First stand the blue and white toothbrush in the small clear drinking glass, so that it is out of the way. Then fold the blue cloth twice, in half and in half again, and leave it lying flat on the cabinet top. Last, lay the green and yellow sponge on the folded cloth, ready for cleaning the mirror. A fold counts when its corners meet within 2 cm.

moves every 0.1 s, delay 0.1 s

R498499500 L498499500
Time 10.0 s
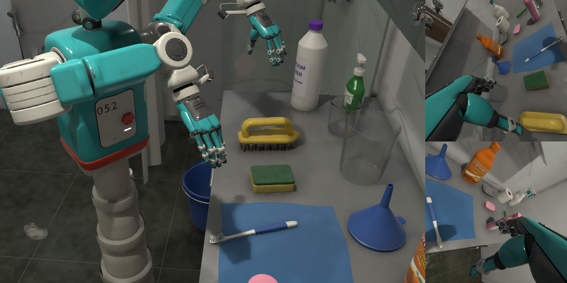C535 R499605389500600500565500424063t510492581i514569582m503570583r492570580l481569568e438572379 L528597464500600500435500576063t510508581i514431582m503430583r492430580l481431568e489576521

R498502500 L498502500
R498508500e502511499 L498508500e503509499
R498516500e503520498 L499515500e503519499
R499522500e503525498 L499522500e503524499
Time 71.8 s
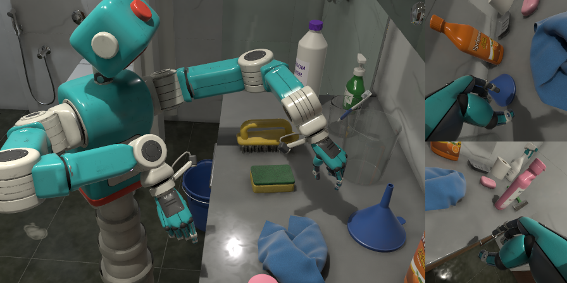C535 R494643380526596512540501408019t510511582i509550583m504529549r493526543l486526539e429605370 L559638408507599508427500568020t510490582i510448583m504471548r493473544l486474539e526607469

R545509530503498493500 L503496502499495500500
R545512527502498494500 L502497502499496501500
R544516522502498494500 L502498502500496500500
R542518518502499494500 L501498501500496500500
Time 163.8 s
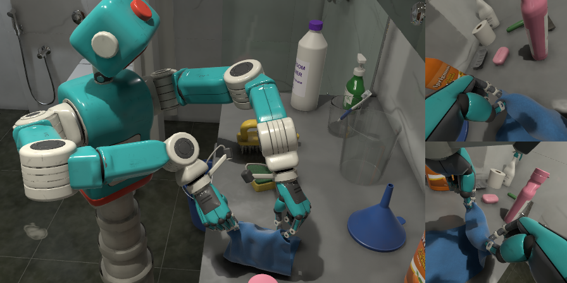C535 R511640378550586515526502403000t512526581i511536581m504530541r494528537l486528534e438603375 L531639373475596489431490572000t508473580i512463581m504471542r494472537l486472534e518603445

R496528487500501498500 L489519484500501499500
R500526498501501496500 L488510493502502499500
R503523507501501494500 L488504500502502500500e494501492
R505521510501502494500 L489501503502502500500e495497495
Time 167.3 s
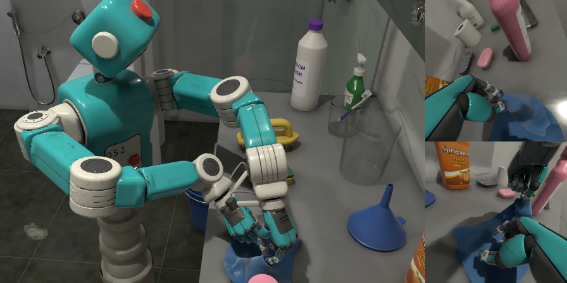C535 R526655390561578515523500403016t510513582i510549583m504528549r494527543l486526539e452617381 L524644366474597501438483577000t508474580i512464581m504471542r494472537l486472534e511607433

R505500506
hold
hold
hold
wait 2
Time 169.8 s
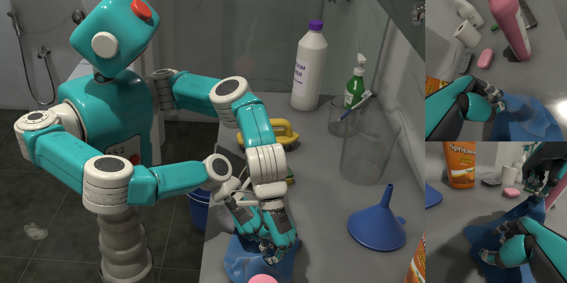C535 R529658392561578515524500403016t510513582i510549583m504528549r494527543l486526539e456620385 L524644366474597501438483577000t508474580i512464581m504471542r494472537l486472534e511607433

R500510502e502513503
R499508502e502512503
R499505501
hold
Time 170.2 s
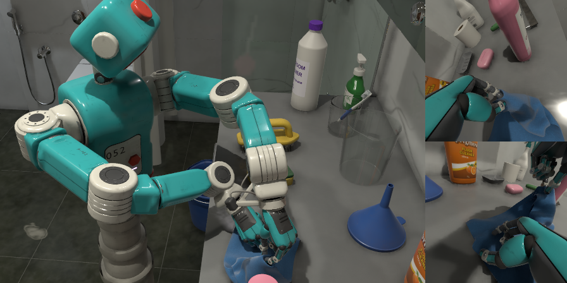C535 R531663393561578515523500403016t510513582i510549583m504528549r494527543l486526539e457626386 L524644366474597501438483577000t508474580i512464581m504471542r494472537l486472534e511607433

Rt498499500i499500500
hold
Rt498503500i499497500
Rt499506499i500495500 L498500502
Rt499512497i500490498m500500498r500500498l500500498
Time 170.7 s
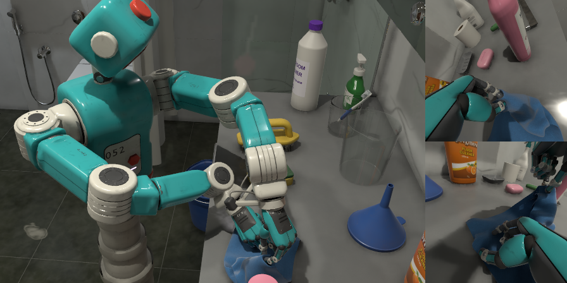C535 R531663393561578515524500403016t511513582i511549583m504528549r494527543l486526539e457626386 L524644366474597501438483577000t508474580i512464581m504471542r494472537l486472534e511607433

Rt500515496i501485496
Rt500513496m500500498
Ri501492498m500500498r500500498l501500498
Rt500507498m500500498
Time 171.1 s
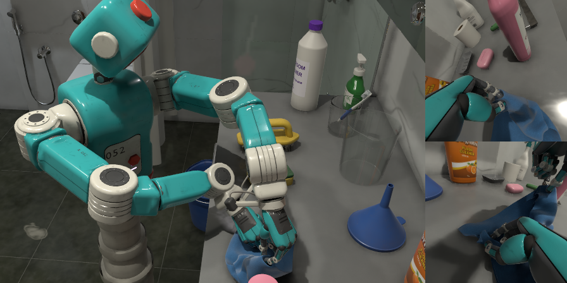C535 R531663393561578515524500403000t512525580i511537580m504528547r494527542l486526538e457626386 L524644366474597501438483577000t508474580i512464581m504471542r494472537l486472534e511607433

R498500501i501494498m500500498r500500498
Rt500507498i501493498m500500498l500500498
Rt500508497m500500498r500500498
Ri501492497m500500498
Rl500501499
Rm500501499r499501499
hold
Rt500509497m500501499
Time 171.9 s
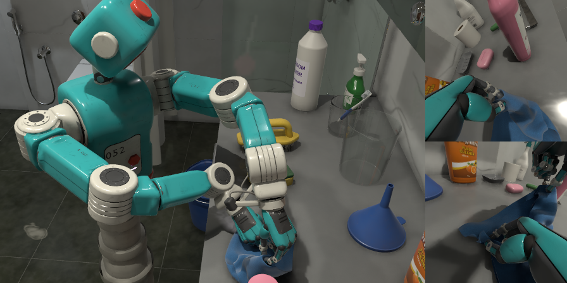C535 R531663393561578515523500403000t512526580i512537581m504529542r493527538l486527534e457626386 L524644366474597501438483577000t508474580i512464581m504471542r494472537l486472534e511607433

Rr500501499l500501500
Ri501492497
Ri501491497
R499499500
R502494499t500509496e501502502
R505488498t500510496i501490496e502502503
R509488497e506500507
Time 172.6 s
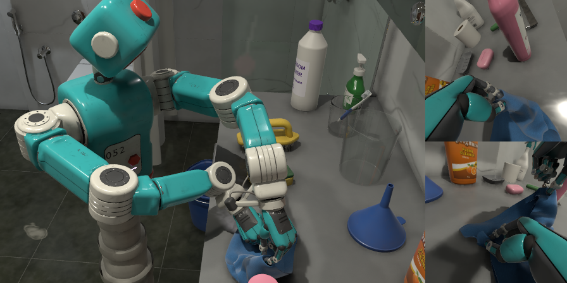C535 R532662393561578515523500403000t512526581i512536582m504530541r493528537l486528534e457626386 L524644366474597501438483577000t508474580i512464581m504471542r494472537l486472534e511607433

R512491496e509499511
R514495496t500511496
R513499496
R510504497
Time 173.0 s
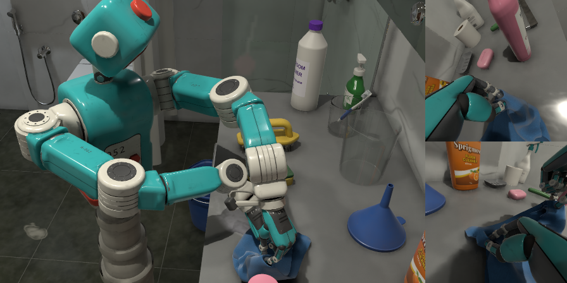C535 R538659391561578515523500403000t511526581i511536582m504530541r493528537l486528534e460626390 L524644366474597501438483577000t508474580i512464581m504471542r494472537l486472534e511607433

R506507497
R502505499i501489495
Rt500511495
hold
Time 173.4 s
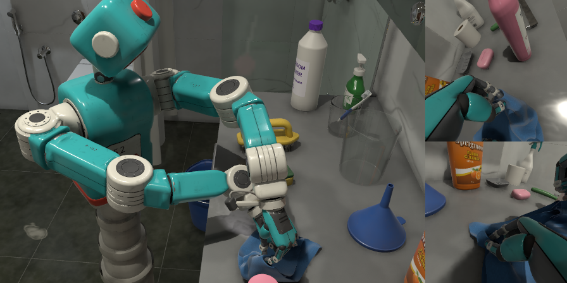C535 R541661390561578515523500403000t511527581i511537582m504530541r493528537l486528534e462627394 L524644366474597501438483577000t508474580i512464581m504471542r494472537l486472534e511607433

hold
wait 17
R493492502500498497500 L500496504
R490485505501495493500 L503493506
R489480506502494490500 L504490508
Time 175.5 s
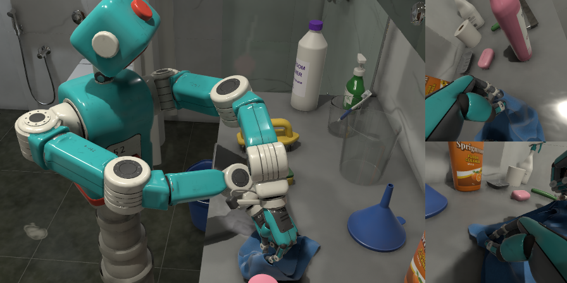C535 R540659391563576516525499403000t511527581i511537582m504530541r493528537l486528534e462627393 L525643367474597501438483577000t508474580i512464581m504471542r494472537l486472534e511606433

R489477507502493489500 L505489509
R489475509501493489500 L506489510
R489475510501494490500 L506491509
R488477510502494490500 L504492508
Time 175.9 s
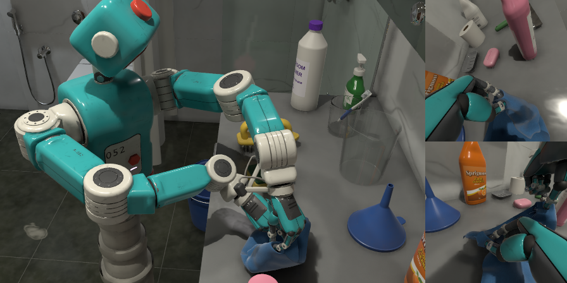C535 R537651393571567523534497406000t511527581i511537582m504530541r493528537l486528534e456625385 L528639369474597501438483577000t508474580i512464581m504471542r494472537l486472534e512605436

R488478509502494491500 L503492508
R490480508501495492500 L503493507
R493483507501496494500 L502495506
R496490505501498496500
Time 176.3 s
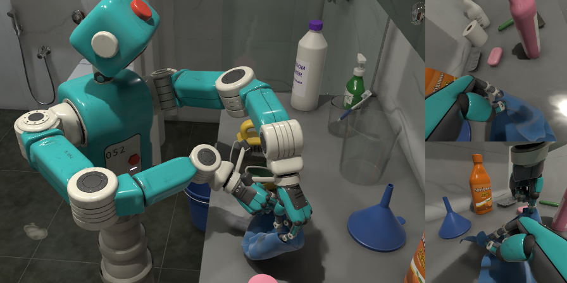C535 R532640398577556531541494409000t511527581i511537582m504530541r493528537l486528534e451623380 L531636372474597501438483577000t508474580i512464581m504471542r494472537l486472534e514604438

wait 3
L498499502
hold
R499500501
hold
hold
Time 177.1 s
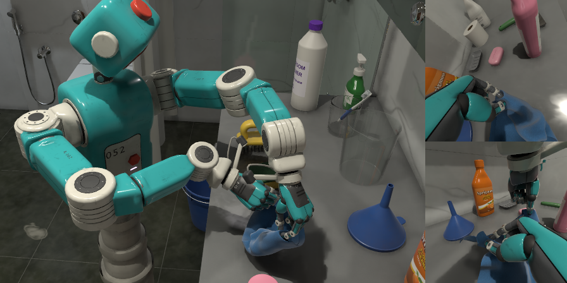C535 R532639398578554532542494409000t511527581i511537582m504530541r493528537l486528534e450623379 L531636372474597501438483577000t508474580i512464581m504471542r494472537l486472534e514603438

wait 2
R487499503499500502500 L491499504
R476500505498500505500 L483498507500500501500
R467501507498500507500 L478497509
R463502508498501507500 L477497509500499501500
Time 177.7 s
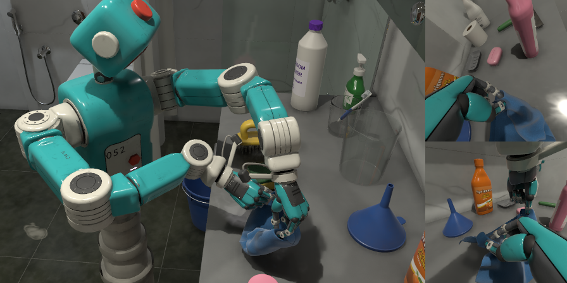C535 R528639399576557532542494410000t511527581i511537582m504530541r493528537l486528534e448622378 L528635373474596501438483577000t508474580i512464581m504471542r494472537l486472534e515602440

R462502508498501507500 L477497509
R464503508498501508500 L479498508499499500500
R471507507497501510500 L485500506499499501500
R482511505497501511500 L492503503500499501500
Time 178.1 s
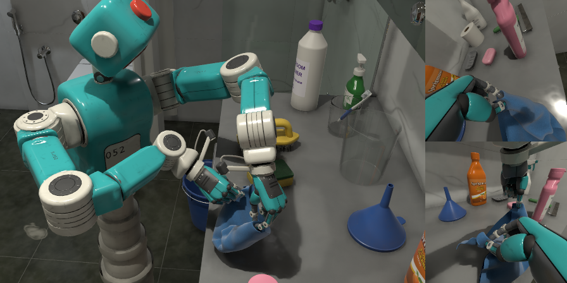C535 R513641402570565529541496409000t511527581i511537582m504530541r493528537l486528534e442620374 L519634377473596500437483576000t508474580i512464581m504471542r494472537l486472534e516599445

R499516502497501512500 L502507500500499501500
R514519500496501512500 L510511497500499501500
R520520499497501511500 L514510496
R519519499497501509500 L513508496500499500500i500508497
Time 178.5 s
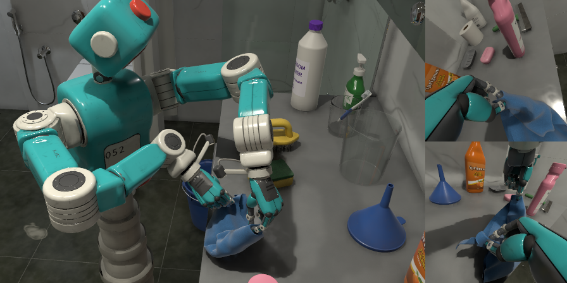C535 R511647403558578524541498409000t511527581i511537582m504530541r493528537l486528534e445619375 L520637376472596499436482575000t508474580i512464581m504471542r494472537l486472534e517600445

R515516499498500507500 L510506497
R513514500498500505500 L508505498t503491497
R512513499499501504500 L506504499
R511514499499500504500 L506504500
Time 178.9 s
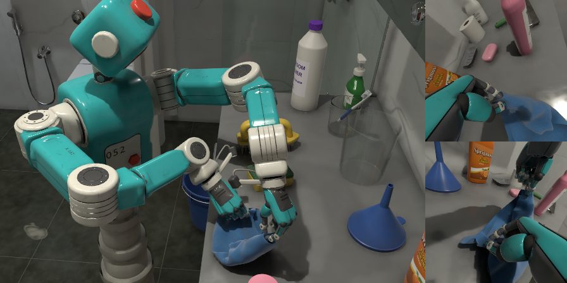C535 R518655402549584521540499408000t511527581i511537582m504530541r493528537l486528534e452621380 L525640374471596499436481574000t508474580i511464581m504471542r494472537l486472534e517603442

R510514499498500504500 L505504500i502509497
R509512499499501503500 L504503501t504490496
R505507499 L501501501
R500502500500500500500 Lt503489496
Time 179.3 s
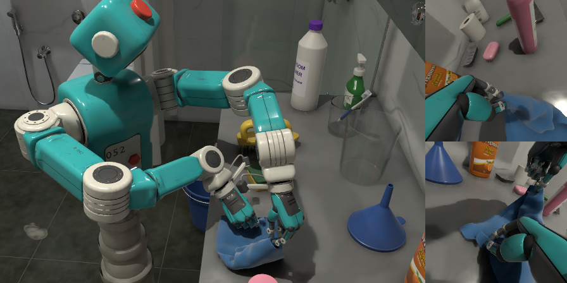C535 R524661402544588519539500408000t511527581i511537582m504530541r493528537l486528534e456623385 L528642374471596499436482574000t508474581i512464581m504471542r494472537l486472534e517605442

Li500509496
R498499500
hold
Lt503488496i501510496
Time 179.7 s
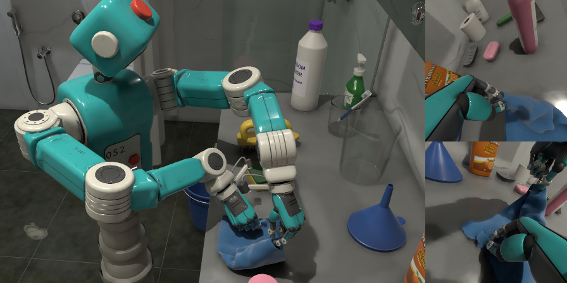C535 R524662402544588519539500408000t511527581i511537582m504530541r493528537l486528534e456624385 L529642374471596499436482574000t508474581i511464581m504470542r494472537l486472534e517605441

L498500501
Lt504488495
Lt504487495i502511495
hold
L498499501
hold
Rt500509496i501491496m500500501
Rt499501499i500498499m500500502r500500501l500500501
Rt499492501i499507501m500500504r500499504l500499504
Rt499489501i499510501m500499504r500498506l501498505
Rt499489501i499510501r500499505l500499504
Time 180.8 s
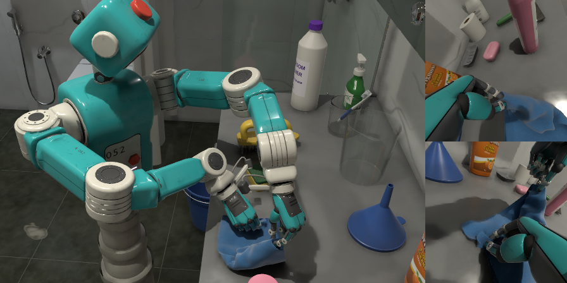C535 R524662402544588519539500408000t511525581i511538582m504530543r493528538l486527535e456624385 L529642374471596499436482574000t508474581i511464582m504470542r494472537l486472534e517605441

Ri500505500m500500502l500499502
Rt500498500l500500501
Rm500500503
R498497500499498501500
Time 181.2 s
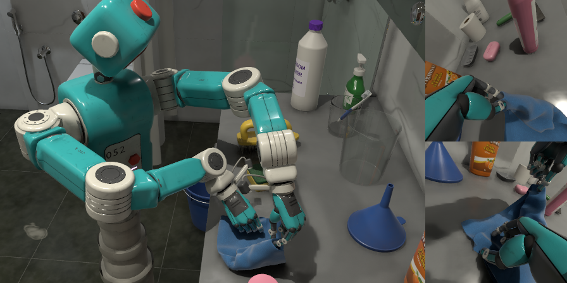C535 R524662402544588519539500408013t510515582i510547582m504529547r493527543l486526539e456624385 L529642374471596499436482574000t508474581i511464582m504470542r494472537l486472534e517605441

R498493499497496503500 L498498501499500501500
R498490499496493505500 L498496502499500502500
R498488499495490507500 L498496503499500502500
R498490499494489509500 L497497502
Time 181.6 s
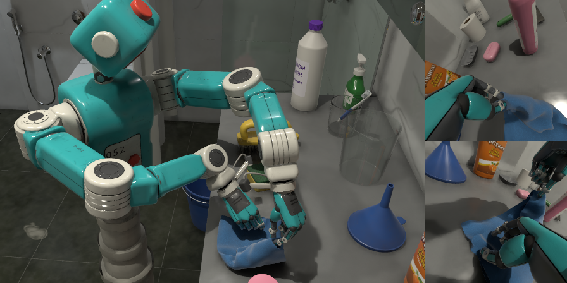C535 R524659401538591518546499411013t510515582i510547582m505529549r493527543l486526540e456622385 L529641374470595498436481575000t508474581i511464582m504470542r494472537l486472534e517606441

R498493500493488510500e503498503 L497498501499500501500
R498496501493488509500e503502503 Le497498497
R499497502494488509500e503500504 L498499502499500501500
R499497501494488509500e503502504
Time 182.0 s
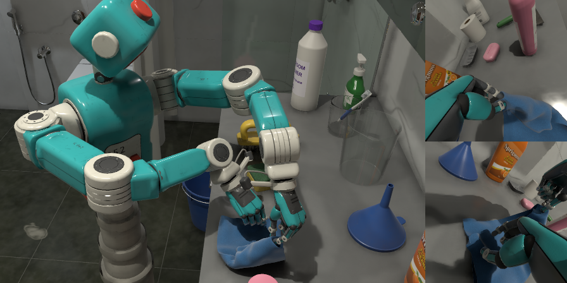C535 R523657401522596514561498421013t510515582i510547582m505529549r493527543l486526540e457619385 L529641374468595497436481575000t508474581i511464582m504470542r494472537l486472534e517605442

R499498501495489508500 L497498502
R499499501496492506500 L497498501500500501500
R498498501497495504500
R498499500498497502500
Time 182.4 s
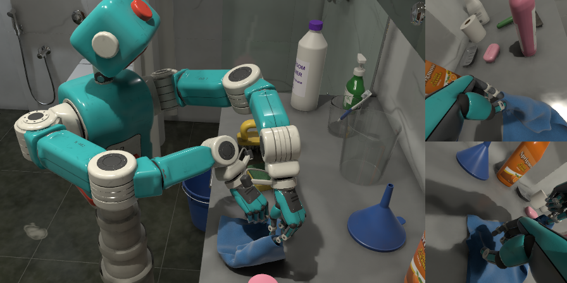C535 R524656401510599510572500430013t510515582i510547582m505529549r493527543l486526540e458619387 L528640374467594497437480575000t508474581i511464582m504470542r494472537l486472534e517604442

R498499500
hold
R498499500500500500500
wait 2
R501505500t500503500i500498500
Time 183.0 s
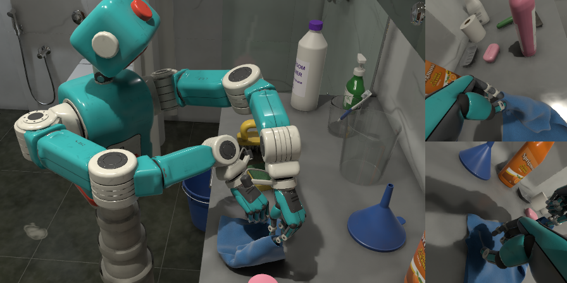C535 R524656401508599509573500432013t510515582i510547582m505529549r493527543l486526540e458619387 L528640374467594497437480575000t508474581i511464582m504470542r494472537l486472534e517604442

R503510498t501508499i501492499m500500499r500500499l500500499
R502510498t500502500i500498500m499500500r500500501
R500509499t501506499i501494499m500500499r500500499
R499508500t499496501i499503501m500500501r500500501l500500501
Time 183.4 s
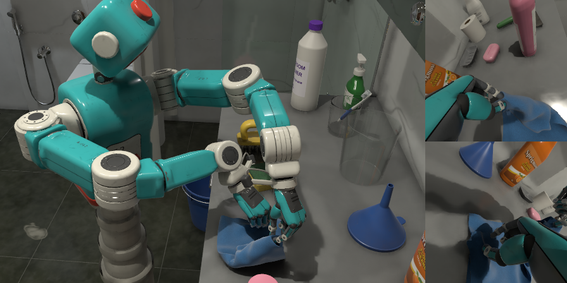C535 R525659400508599509573500432006t510520581i511542582m504529549r493527543l486526539e459620388 L528641374467594497437480575000t508474581i511464582m504470542r494472537l486472534e517604442

R499507501l500500501
R499504501
Rt500498500
Ri500501500
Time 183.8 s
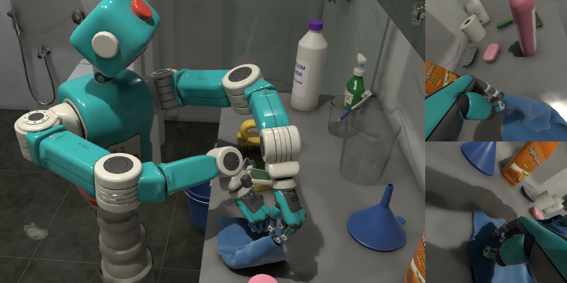C535 R525662401508599509573500432009t510518582i510544583m504529549r493527544l486526540e459622389 L528640374467594497437480575000t508474581i511464582m504470542r494472537l486472534e517604442

Rt500501500i500498500
Rt501507498i501493498m500500499r500500499l500500499
Rt501512497i502488497m500500498r500500498l501500498
hold
Rm500500498r500500498l501500498
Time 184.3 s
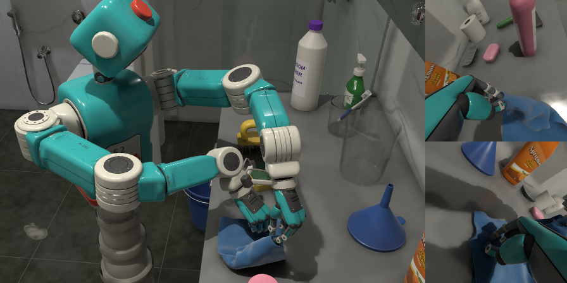C535 R526662401508599509573500432000t511525580i511536581m504529548r493527543l486526538e459622389 L528641374467594497437480575000t508474581i511464582m504470542r494472537l486472534e517604442

Rt500504499i500497499m500500498r500500498
Rt500504499i500496499m500500498l500500498
Rm500500498r500500498
Rt501505498m500500498
Ri501495498m500500498r500500498l500500498
Rm500500498
Rm500500498l500501499
Rm500500498r500501499
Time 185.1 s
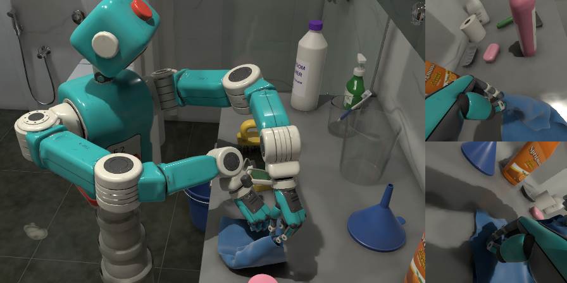C535 R525662401508599509573500432000t511528580i511534581m504529543r494526538l486526534e459622389 L528640374467594497437480575000t508474581i511464582m504470542r494472537l486472534e517604442

hold
Rm500501499l500501499
R497498500r500501499
R497493500
R497486499
R497484500
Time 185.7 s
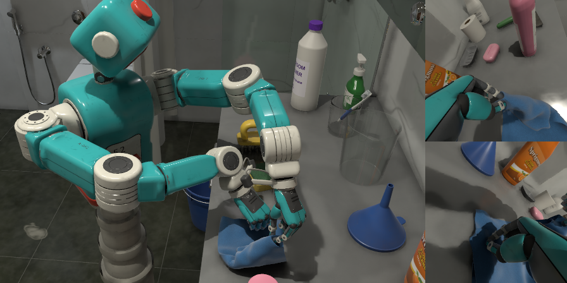C535 R525661401508599509573500432000t511528580i511534581m504530541r494528537l486528533e459621389 L528640374467594497437480575000t508474581i511464582m504470542r494472537l486472534e517604442

R498500500t499498502i499502502m500499508r500498507l500498506
Ri499500502
Rt500500502i500498501
Rt500503501i501496499
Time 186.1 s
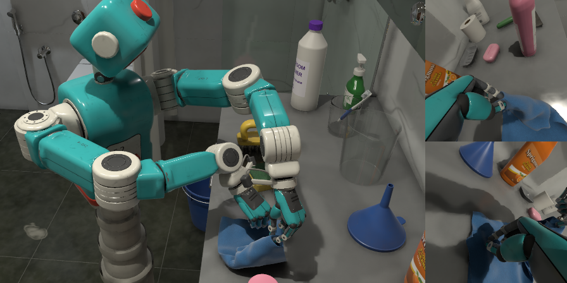C535 R525660400508599509573500432000t510526581i511536583m505529547r494526542l486526538e459621388 L528640374467594497437480575000t508474581i511464582m504470542r494472537l486472534e517604442

Rt500504500
Rt501505498i501494498
Rt500502498i500497499
Rt500494499i499505500
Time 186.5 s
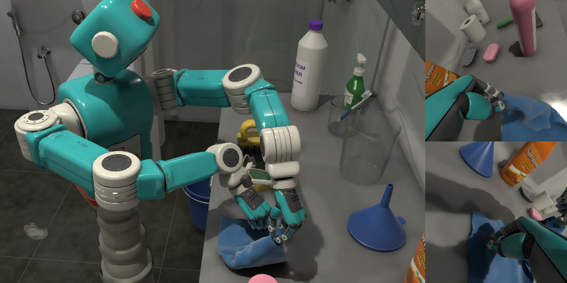C535 R525660400508599509573500432000t510527582i511534583m504529549r494526544l486526539e459621388 L528640374467594497437480575000t508474581i511464582m504470542r494472537l486472534e517604442

Rt500488500i499513500
Rt500487500i499515500
hold
hold
